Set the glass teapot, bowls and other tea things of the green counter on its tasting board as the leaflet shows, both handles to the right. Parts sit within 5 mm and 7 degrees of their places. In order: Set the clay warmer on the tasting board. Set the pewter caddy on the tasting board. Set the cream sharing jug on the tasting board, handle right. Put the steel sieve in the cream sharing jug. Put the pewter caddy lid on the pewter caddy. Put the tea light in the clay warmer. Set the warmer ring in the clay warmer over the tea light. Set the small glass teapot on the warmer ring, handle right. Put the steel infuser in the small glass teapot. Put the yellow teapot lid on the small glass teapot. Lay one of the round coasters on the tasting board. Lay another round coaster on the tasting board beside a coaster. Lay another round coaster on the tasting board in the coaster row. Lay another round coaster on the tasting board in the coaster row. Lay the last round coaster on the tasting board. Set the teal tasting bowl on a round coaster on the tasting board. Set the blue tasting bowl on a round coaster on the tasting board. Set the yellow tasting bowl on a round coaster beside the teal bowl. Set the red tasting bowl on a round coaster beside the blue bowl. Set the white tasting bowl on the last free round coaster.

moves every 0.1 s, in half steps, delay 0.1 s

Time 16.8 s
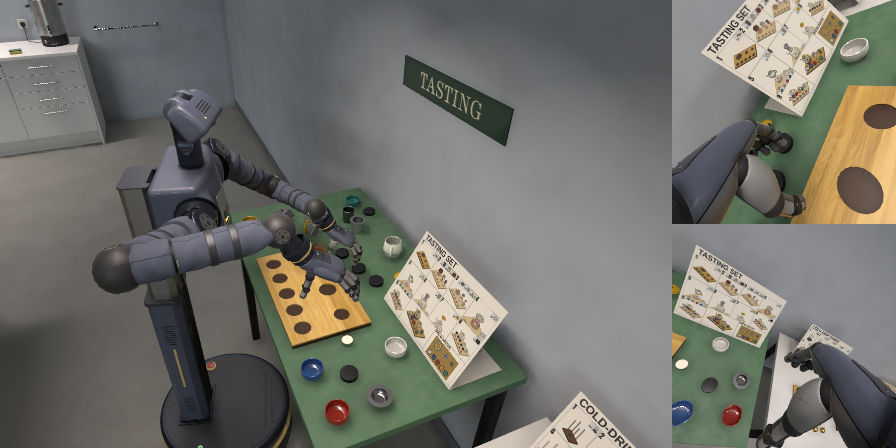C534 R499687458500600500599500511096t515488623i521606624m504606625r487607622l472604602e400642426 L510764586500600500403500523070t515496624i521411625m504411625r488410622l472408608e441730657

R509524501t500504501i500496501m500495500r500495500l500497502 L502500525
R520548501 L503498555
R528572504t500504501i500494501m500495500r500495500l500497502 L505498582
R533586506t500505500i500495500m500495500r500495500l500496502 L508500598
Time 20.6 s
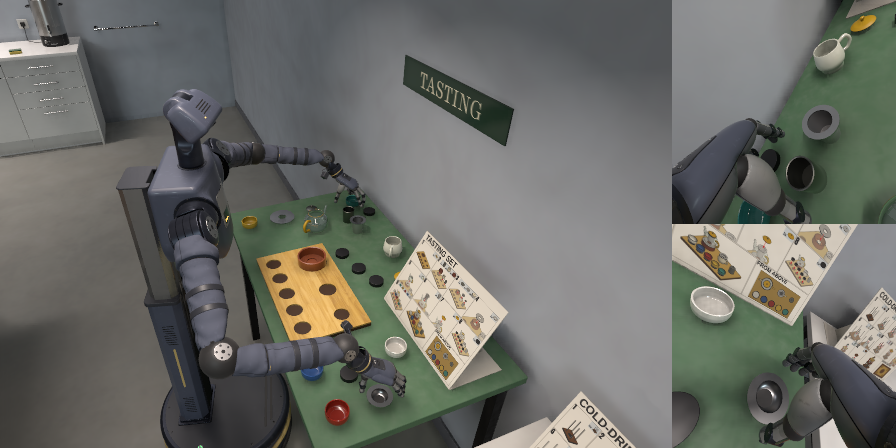C534 R534780462500600500599500512087t515496624i521597626m504597625r488598622l472598606e437713432 L517772696500600500403500523095t515507624i524397625m506397625r490460568l479461560e419707685

L497540499t500494500i500511500m500511500
L500540500t500498500i500504500m500505500
L500536500t500497500i500499500m500501500
L500532500t500499500i500501500m500502500
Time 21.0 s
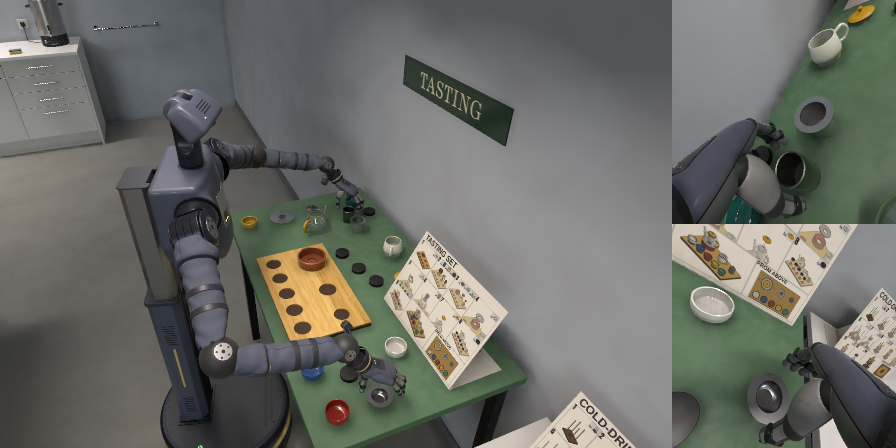C534 R534780462500600500599500512087t515496624i521597626m504597625r488598622l472598606e437713432 L517780695500600500403500523073t515497624i524410626m506409625r490460566l478461559e421711683

L500518500
L500506500
hold
Lt500491500i500507500m500508500
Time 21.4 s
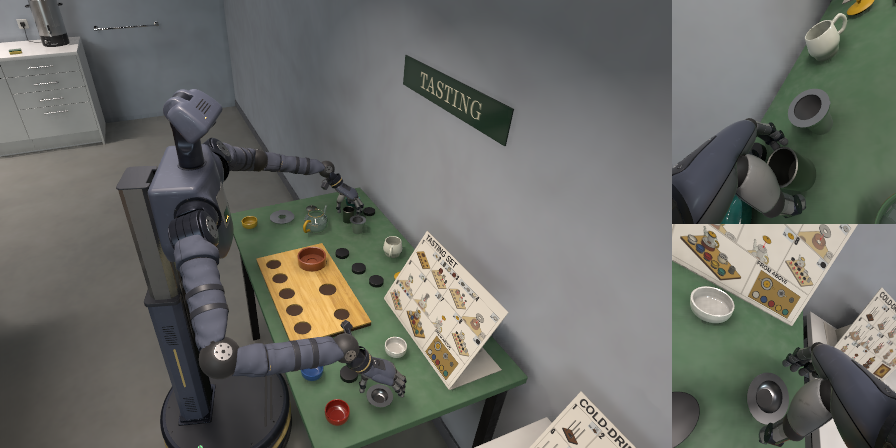C534 R534780462500600500599500512087t515496624i521597626m504597625r488598622l472598606e437713432 L517784695500600500403500523070t515496624i524411626m506411625r490460566l478461559e422713682

Lt500487500i500511500m500512500
Lt500488500i500511500m500512500
Lt500490500i500512500m500511500
Lt500499500i500500499m500500499
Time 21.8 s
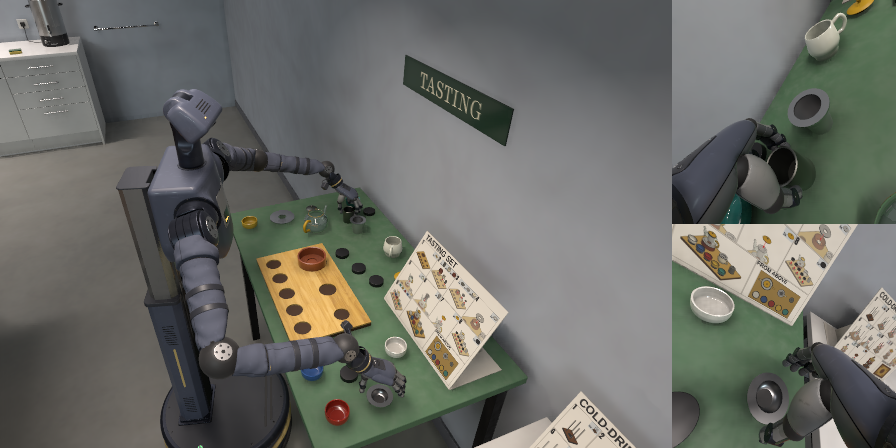C534 R534780462500600500599500512087t515496624i521597626m504597625r488598622l472598606e437713432 L517784695500600500403500523047t515484624i524423626m506423626r490460566l478461559e422713682

Lt501493499i500501499m500502499r500500498l500500498
Lt501485497i499503499m500504498r500500497l501500497
Lt501485498i499506500m500506499r500500497
L500490500t501484497i499510499m500510498r500500497l501499498
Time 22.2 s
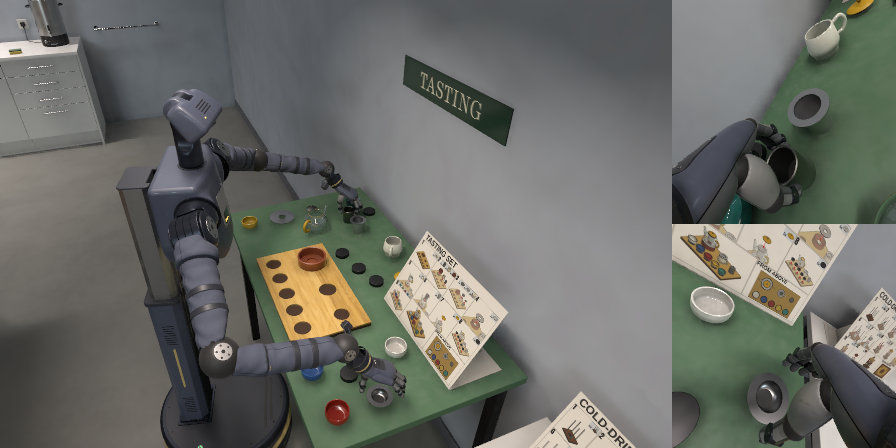C534 R534780462500600500599500512087t515496624i521597626m504597625r488598622l472598606e437713432 L517784695500600500403500523045t515482624i524422625m506422625r490460563l479461557e422713682

L500476500r500500497l501500498
L500462500t501484497m500510498r500500497l500500498
L500456500r500500497l500500498e492472516
L500464500
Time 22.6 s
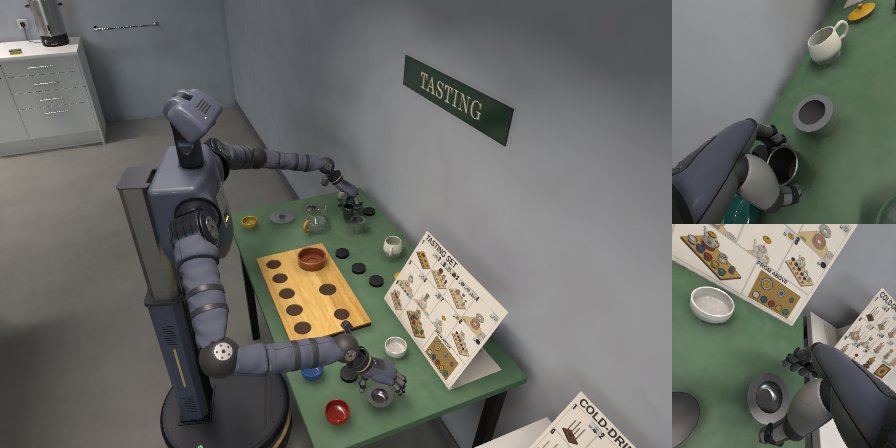C534 R534780462500600500599500512087t515496624i521597626m504597625r488598622l472598606e437713432 L517777695500600500403500523045t516482624i524423625m506423625r490460560l479460554e420709684

L498482501r500499497l500499498
hold
hold
Lt500483497r500499499l500499499
L499484498
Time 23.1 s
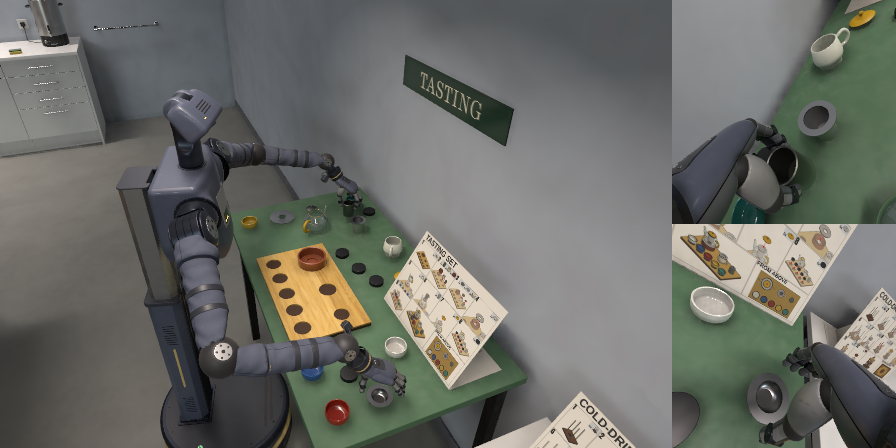C534 R534780462500600500599500512087t515496624i521597626m504597625r488598622l472598606e437713432 L517775696500600500403500523045t515482624i524423625m506423625r490459557l478459552e420708685

L500460496
L500444478r499499499l500500499
L497448445500502500500
L495464418
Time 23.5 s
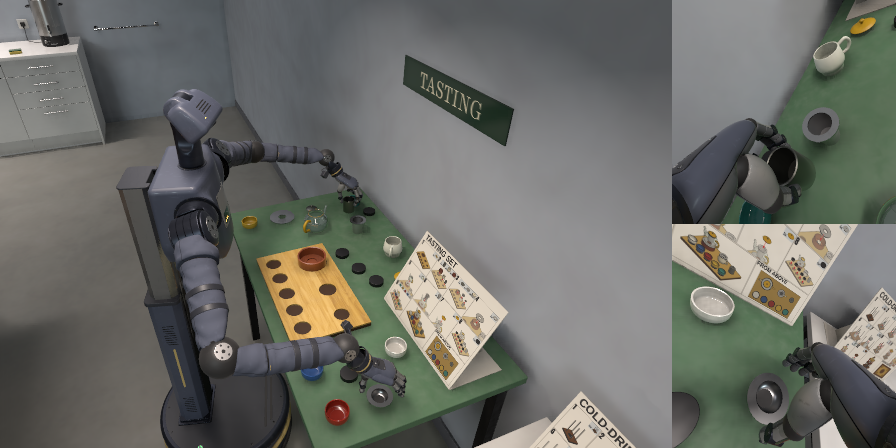C534 R534780462500600500599500512087t515496624i521597626m504597625r488598622l472598606e437713432 L517766692500600500403500523045t515482624i524423625m506423625r490458556l478458551e417703688

L494484401500504500500
L495498392
L494504390498504501500
L493504388498504501500
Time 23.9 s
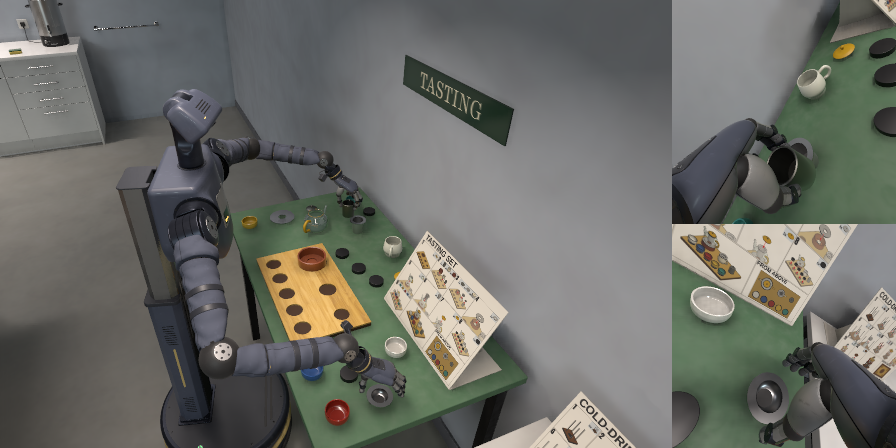C534 R534780462500600500599500512087t515496624i521597626m504597625r488598622l472598606e437713432 L516764671500600501403500525045t515482624i524423625m506423625r490458556l478458551e415703688

L493502388498504501500
L493502388500504500500
L494502390500504500500
L494504390500504500500
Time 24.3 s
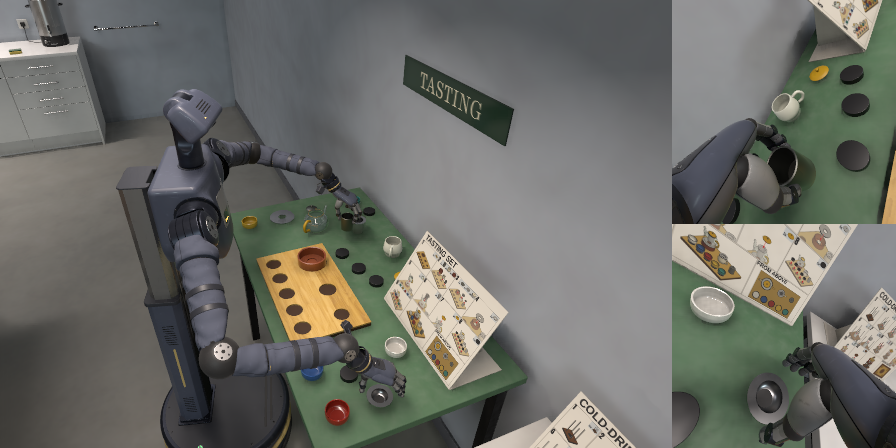C534 R534780462500600500599500512087t515496624i521597626m504597625r488598622l472598606e437713432 L514764644500600500404500529045t515482624i524423625m506423625r490458556l478458551e419709685

L494504390498504501500
L494502390498504501500e538534467
L494502390500504500500e541534464
L494502390
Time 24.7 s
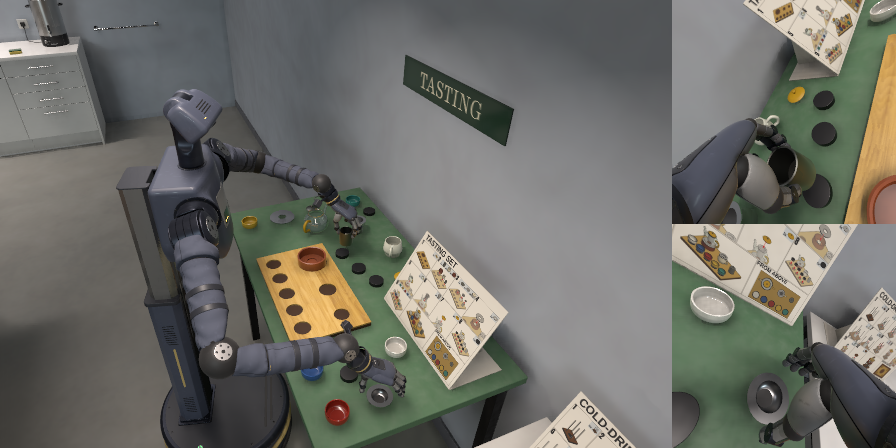C534 R534780462500600500599500512087t515496624i521597626m504597625r488598622l472598606e437713432 L513765623500600500405500531045t515482624i524423625m506423625r490458556l478458551e427717678

L494502390500504500500t502483497r500499500
L494502390500504500500
L494502390500504500500
L494504390500504500500
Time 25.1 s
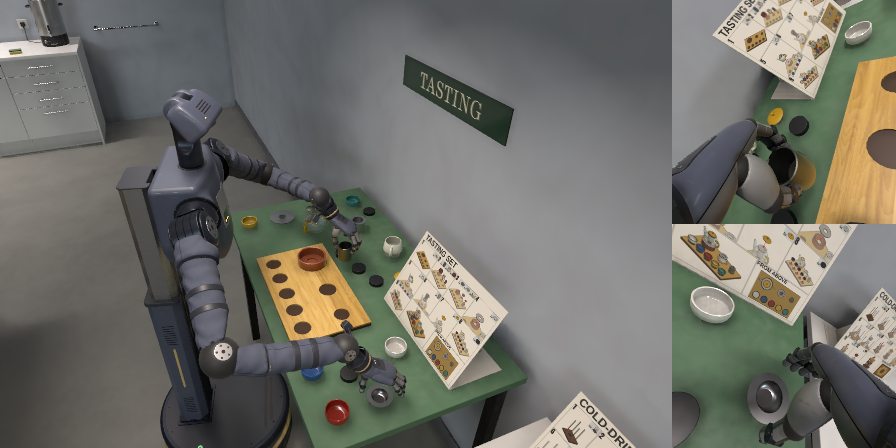C534 R534780462500600500599500512087t515496624i521597626m504597625r488598622l472598606e437713432 L511766596500600500406500534045t515482624i524423625m506423625r490457556l478458551e436726666

L495502392500504500500
L494502390500504500500
L494502390499504498500e542522424
L494504390499504498500e541518421
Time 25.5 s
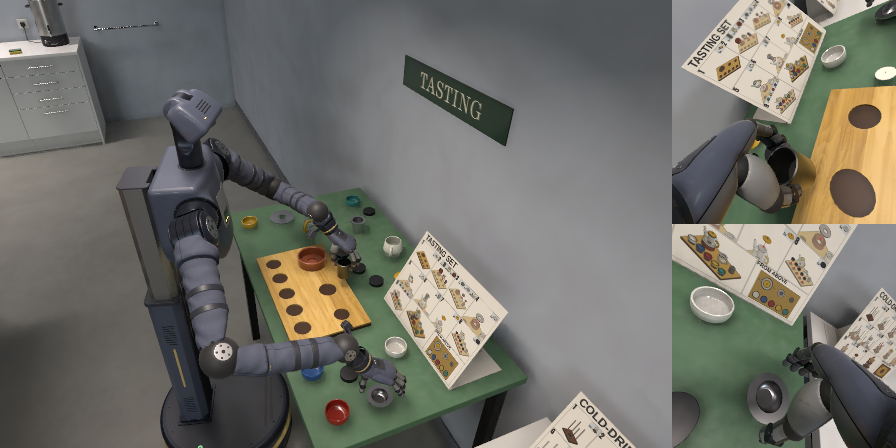C534 R534780462500600500599500512087t515496624i521597626m504597625r488598622l472598606e437713432 L510767575500600500407500536045t515482624i524423625m506423625r490457556l478458551e445732649

L494502390500504500500e537516416
L494506395500504500500e530514414
L494514401e521512418
L495528424500502500500
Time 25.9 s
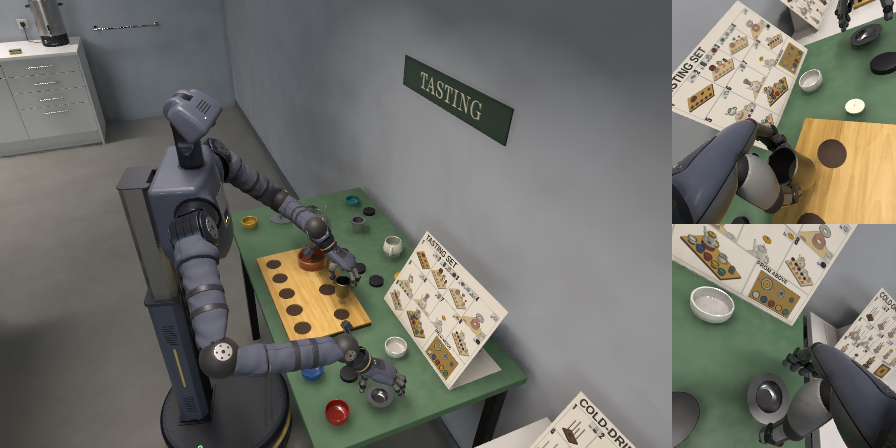C534 R534780462500600500599500512087t515496624i521597626m504597625r488598622l472598606e437713432 L509768552500600500408500539045t515482624i524423625m506423625r490457556l478458551e452735631

L495540457
L498538484
L498518496
hold
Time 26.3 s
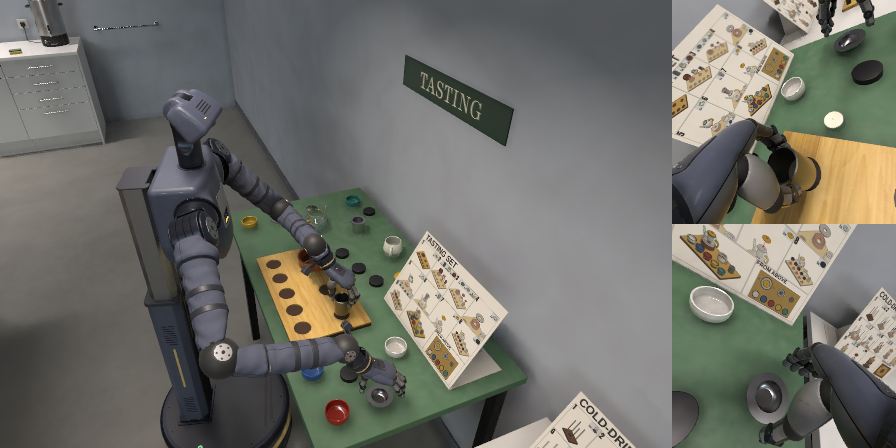C534 R534780462500600500599500512087t515496624i521597626m504597625r488598622l472598606e437713432 L508776543500600501408499539045t515482624i524423625m506423625r490457556l478458551e451737625

hold
L500500500
L500504500
L500508500
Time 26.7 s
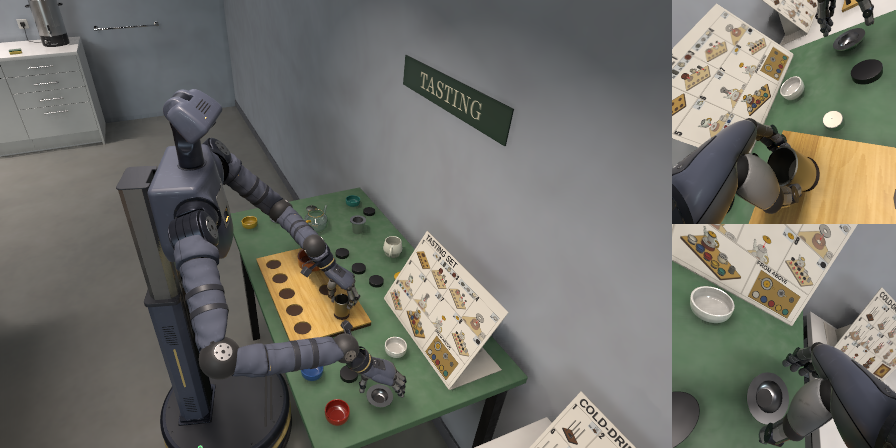C534 R534780462500600500599500512087t515496624i521597626m504597625r488598622l472598606e437713432 L508776543500600500408500539045t515482624i524423625m506423625r490457556l478458551e451737625

L500512500
L500512500
L500510500
L500508500
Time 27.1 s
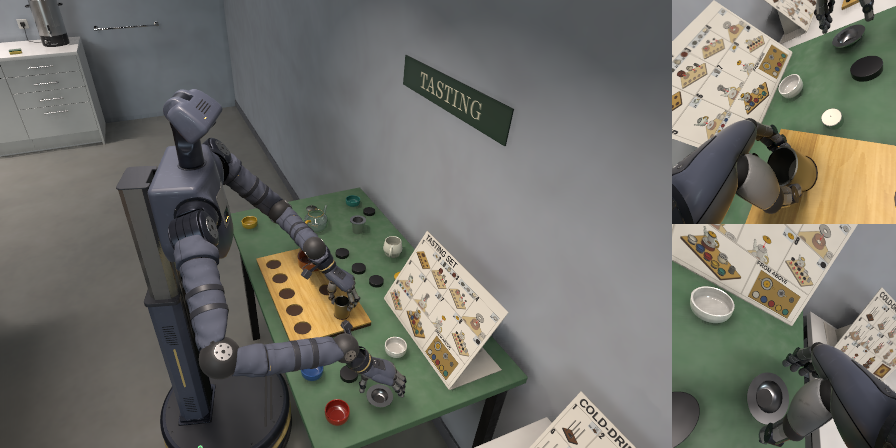C534 R534780462500600500599500512087t515496624i521597626m504597625r488598622l472598606e437713432 L508778543500600500408500539045t515482624i524423625m506423625r490457556l478458551e450738625

L500506500
hold
hold
Lt501487498i499507499m500507498
Lt500496500i500502500m500502500
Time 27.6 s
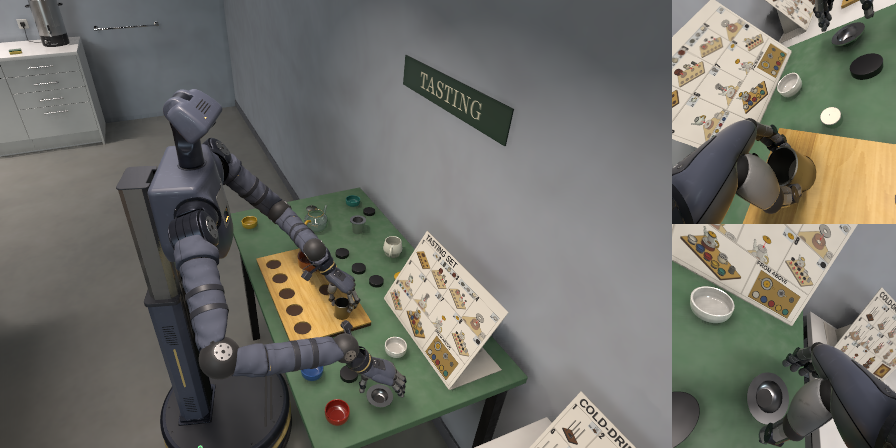C534 R534780462500600500599500512087t515496624i521597626m504597625r488598622l472598606e437713432 L508779543500600500408500539045t515483624i524423625m506423625r490457556l478458551e450738625

Lt500501500i500499500m500499500
Lt500502500i500498500m500498500
Lt500503500i500496500m500497500
Lt500504500i500496500m500496500
Lt500508500i500493500m500493500r500502503l501501504
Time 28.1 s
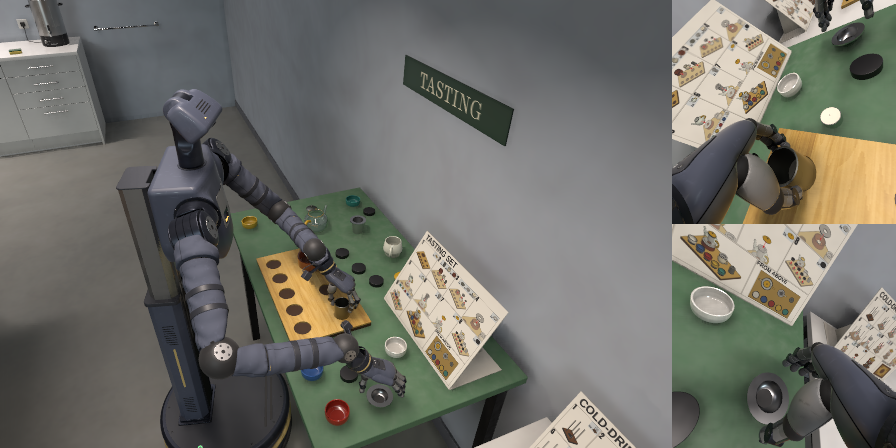C534 R534780462500600500599500512087t515496624i521597626m504597625r488598622l472598606e437713432 L508779543500600500408500539053t515487624i524419625m506420625r490457556l478458551e450738625

Lt500506500m500494500r500503504l500501503
Lr500500505l501502505
Lr500500503l500501503
L500496500r500500502l500500503
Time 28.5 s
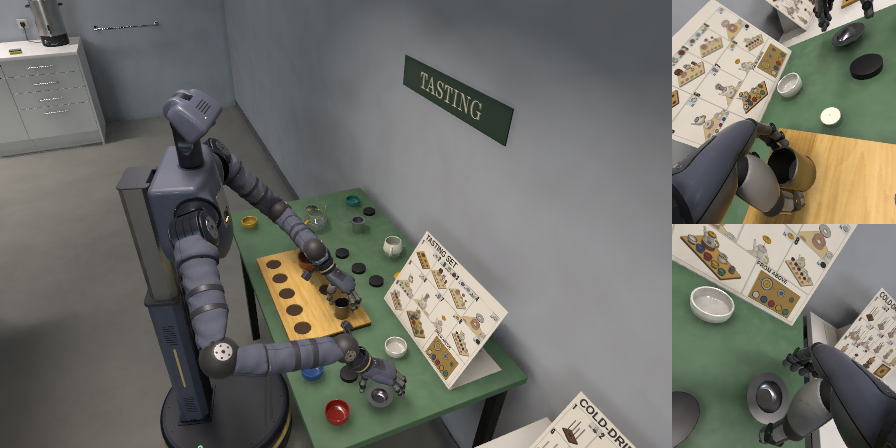C534 R534780462500600500599500512087t515496624i521597626m504597625r488598622l472598606e437713432 L508779543500600500408500539064t515492624i524414625m506414625r490459561l478461556e450738625

L500476500r500500502l500500503
L501450502r500500502l501500502
L504426509r500500502
L512418523t500504500i500496500m500495500r500500502l501500501e527470519
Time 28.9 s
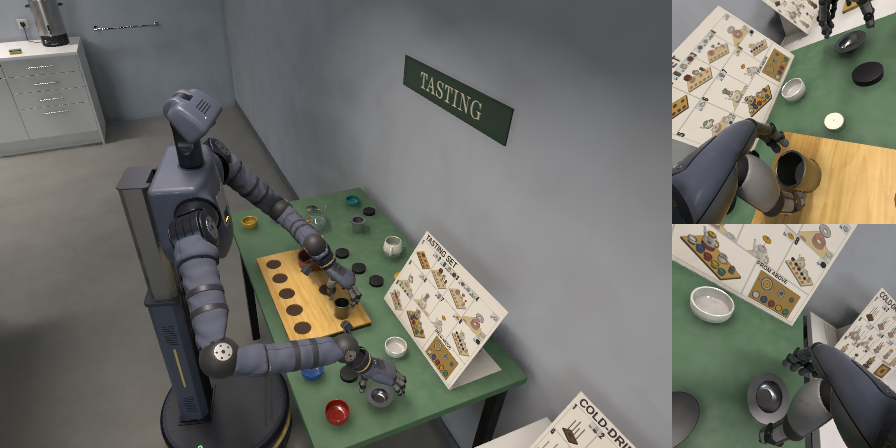C534 R534780462500600500599500512087t515496624i521597626m504597625r488598622l472598606e437713432 L508770544500600500408500539064t515493624i524414625m506414625r490459564l479460558e452736626

L526436548500498500500t500512500i500488500m500487500e523470534
L540462570500494500500t500514500i500486500m500485500e511476547
L548484586500494500500t500511500m500489500r500501501
L552496591500494500500i500496500
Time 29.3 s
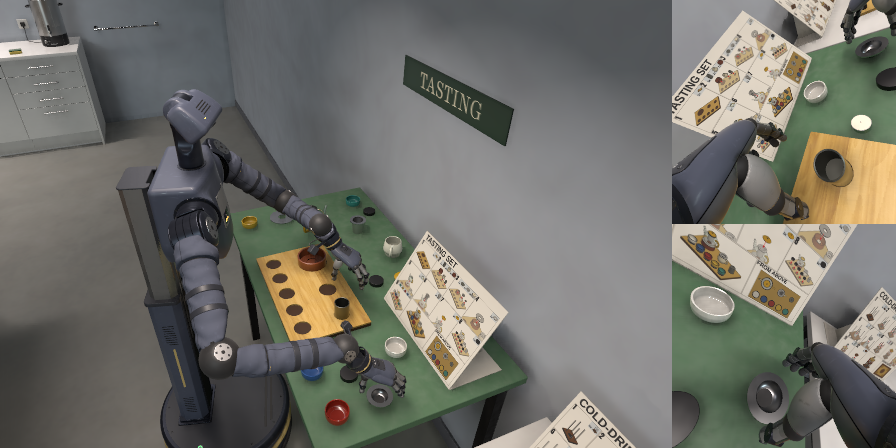C534 R534780462500600500599500512087t515496624i521597626m504597625r488598622l472598606e437713432 L518760560500600500407500536095t515508624i524399625m506398625r490459566l479461559e455731635

L553504593501494502500
L553504593500494500500
L553502593500494500500
L551502594500494500500
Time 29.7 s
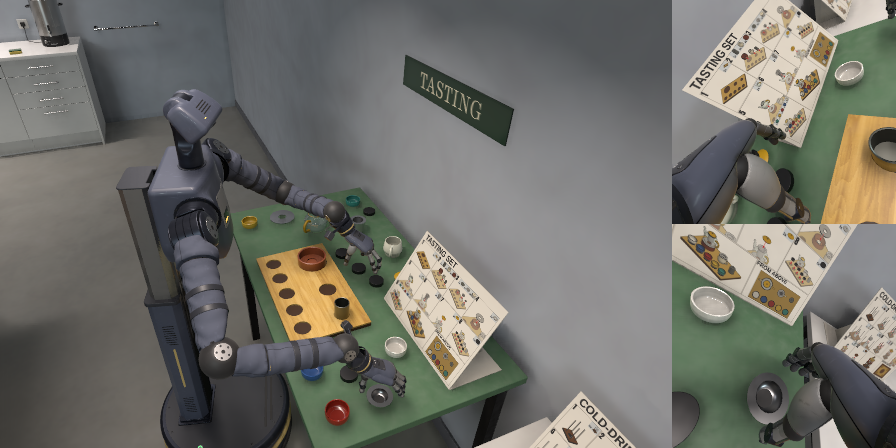C534 R534780462500600500599500512087t515496624i521597626m504597625r488598622l472598606e437713432 L529761580500600500405500532096t515508624i524398626m506398625r490460566l479461559e453727645

L552502595500494500500
L552504595500494500500
L553504593500494500500
L552502591499494498500e504474524
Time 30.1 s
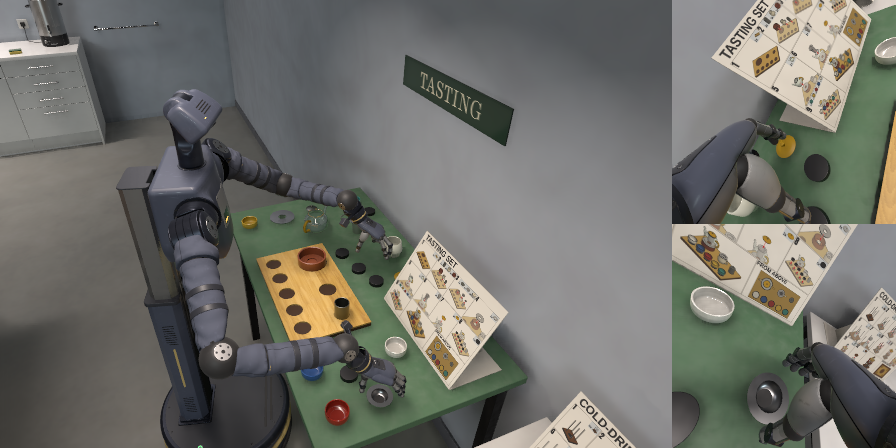C534 R534780462500600500599500512087t515496624i521597626m504597625r488598622l472598606e437713432 L539761598499600500404499528096t515508624i524398626m506398625r490460566l479461559e452723652

L553502593499494498500
L553502593500494500500
L551502594502494499500
L550504592502494499500
